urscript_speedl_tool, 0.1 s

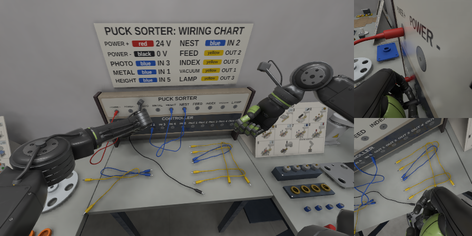R 187 274 311, -82 49 -29, 31 82 48, 14, tips 17 27 106, 17 67 108, 7 43 74, -10 40 66, -21 40 59. L -257 471 522, -4 85 52, 100 0 7, 1, tips 16 -35 106, 18 -57 109, 6 -45 63, -10 -43 56, -22 -42 51. Base. Head -17 36. Camera 604, 0 59 81, 100 0 0

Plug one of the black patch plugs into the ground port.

speedl(in_tool([0.000, 0.000, 0.000, 0.00, 0.00, 0.00]), a=5) # right
rq_move(218) # right
set_thumb([0.000, 0.000, 0.000]) # right
set_index([0.000, 0.000, 0.000]) # right
set_middle([0.000, 0.000, 0.000]) # right
set_ring([0.000, 0.000, 0.000]) # right
set_little([0.000, 0.000, 0.000]) # right
speedl(in_tool([0.000, 0.000, 0.000, 0.00, 0.00, 0.00]), a=5) # left
rq_move(244) # left
set_thumb([0.000, 0.030, 0.020]) # left
set_index([0.001, -0.021, 0.002]) # left
set_middle([0.000, 0.000, 0.000]) # left
set_ring([0.000, 0.000, 0.000]) # left
set_little([0.000, 0.000, 0.000]) # left
set_base([0.000, 0.000, 0.00])
set_head([0.00, 0.00])
